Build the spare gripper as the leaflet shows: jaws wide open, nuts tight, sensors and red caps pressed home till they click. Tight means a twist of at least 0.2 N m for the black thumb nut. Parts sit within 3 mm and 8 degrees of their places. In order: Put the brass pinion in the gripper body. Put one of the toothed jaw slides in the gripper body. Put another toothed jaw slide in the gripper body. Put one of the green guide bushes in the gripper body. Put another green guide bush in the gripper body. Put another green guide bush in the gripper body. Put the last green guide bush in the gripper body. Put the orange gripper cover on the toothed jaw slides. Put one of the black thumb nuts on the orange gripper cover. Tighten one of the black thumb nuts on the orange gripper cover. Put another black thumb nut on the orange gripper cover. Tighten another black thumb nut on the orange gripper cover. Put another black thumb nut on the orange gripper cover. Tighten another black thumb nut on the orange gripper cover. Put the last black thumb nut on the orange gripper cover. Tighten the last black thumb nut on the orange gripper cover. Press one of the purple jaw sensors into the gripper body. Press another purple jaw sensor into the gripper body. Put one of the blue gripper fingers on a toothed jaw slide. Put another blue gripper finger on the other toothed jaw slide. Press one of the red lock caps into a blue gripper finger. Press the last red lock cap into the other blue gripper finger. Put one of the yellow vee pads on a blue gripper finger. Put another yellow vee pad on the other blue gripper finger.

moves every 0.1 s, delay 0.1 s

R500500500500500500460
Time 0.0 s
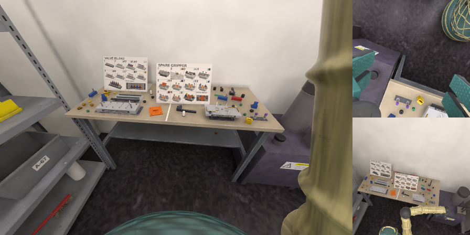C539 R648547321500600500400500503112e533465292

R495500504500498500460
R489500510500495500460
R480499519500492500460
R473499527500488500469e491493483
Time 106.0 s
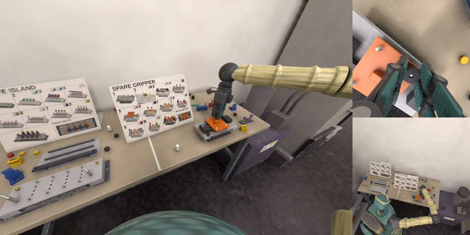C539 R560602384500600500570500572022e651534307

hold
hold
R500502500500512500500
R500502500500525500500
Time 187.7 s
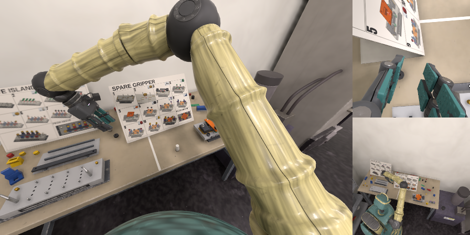C539 R418593357541590516512512401035e508505329

R500515525491478494500
R501521512496490497500
R501517503500497499500
hold
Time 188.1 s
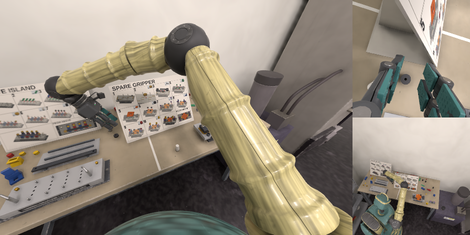C539 R418600365544588517538499408035e506515336

hold
hold
hold
R500509499500498500500
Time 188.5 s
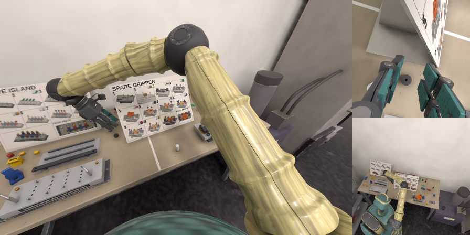C539 R418601365543588518538500408035e506515336

R500518499500496500500e499508505
R499525499500496500500e498512506
R499529499500496500500e497513506
R500526499e497512505
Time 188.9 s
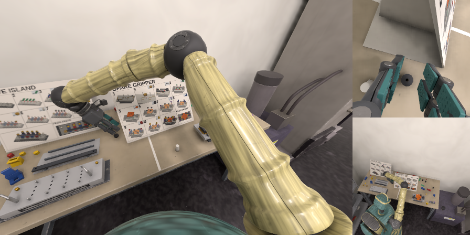C539 R417610365542588520543500410035e505518337

R500520499
R500514500
R500509500
hold
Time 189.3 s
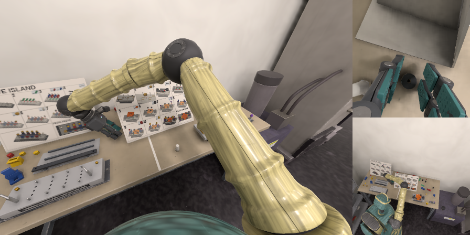C539 R418618365542588520544500410035e504523339

R500501500
R500500500500500500465
hold
hold
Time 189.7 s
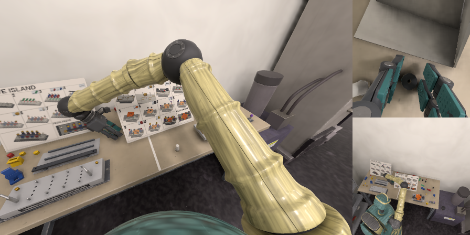C539 R417618365542588520544500410031e504523339

hold
hold
hold
R500489500
R500476499e506489497
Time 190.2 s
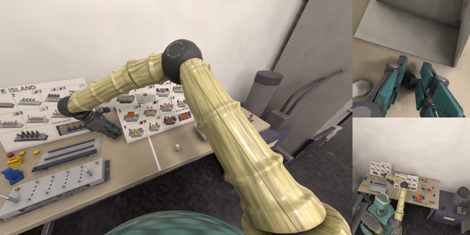C539 R418618365542588520544499410025e504523339

R500462496e508484495
R500457491500501500500e507479491
R502467476500504500500e506479490
R507480463500506500500e508481491
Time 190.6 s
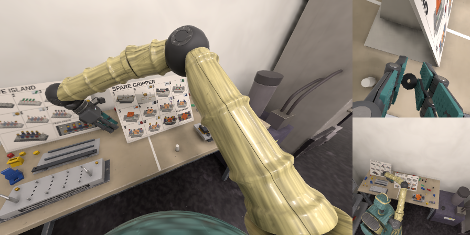C539 R417602362542589520543500410025e506516336

R525490473499507500500e522483498
R544495490499508501500e539484505
R553497504499508501500e547488509
R553497510499507500500e547491509
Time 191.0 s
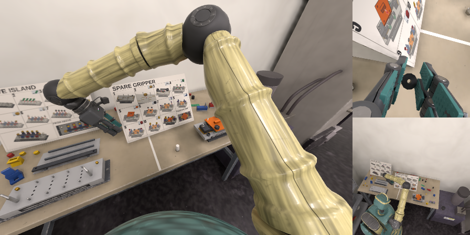C539 R430598353542589516534501406025e516508335

R551497512499506499500e547492507
R552497513499506500500e547492504
R554498513499507500500e548493502
R554497513499507500500e547495501
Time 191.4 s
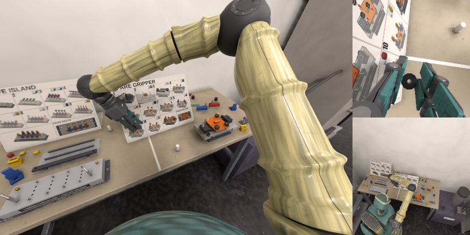C539 R453596358543589511525501403025e537504337

R552497513500506499500e546496500
R552497513500506499500e545496498
R552497513499506499500e545497496
R552497513499507499500e545498494
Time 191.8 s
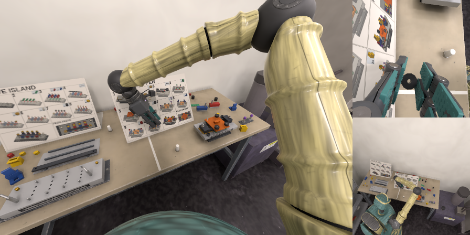C539 R477595363544589507516500401025e559501337

R552497513500507499500e545499493
R552497512500506499500e544499491
R551497512500506499500e543500490
R551497512500506499500e542502489
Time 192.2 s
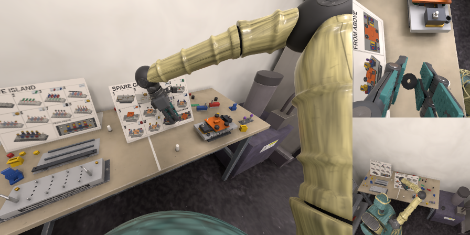C539 R500594368545589502506499400025e579501333

R551497513500506499500e541502488
R552497513500506499500e540503487
R552496512500506499500e539504486
R551496512500506499500e537504485
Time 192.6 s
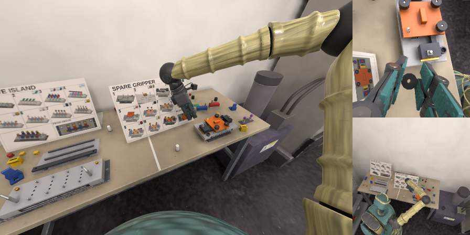C539 R523593373545589498496499400025e597502328

R549497512501505498500e534505485
R545498511501505498500e530506486
R532505508500504499500
R517510505
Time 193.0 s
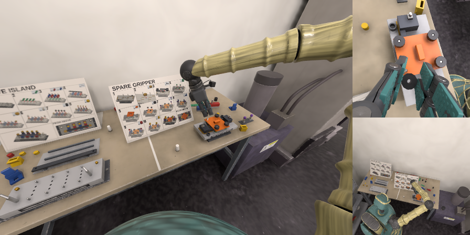C539 R543592377546589494488500401025e613504321

R505509502
R500504500
hold
hold
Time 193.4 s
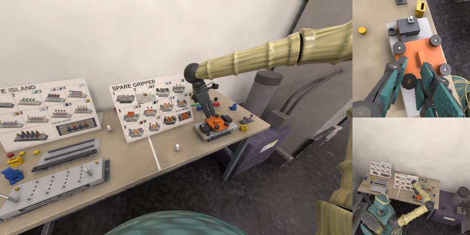C539 R547595378546588494488500401025e616506320

hold
R499500500
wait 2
R500504500
R500509500
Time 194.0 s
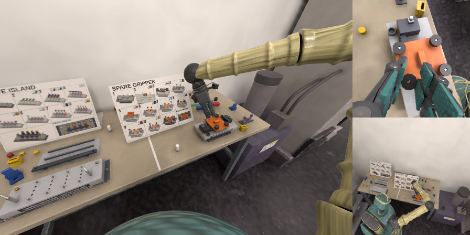C539 R546595378546588494488500401024e615506320

R500510500
R500508500
R500506500
R500505500
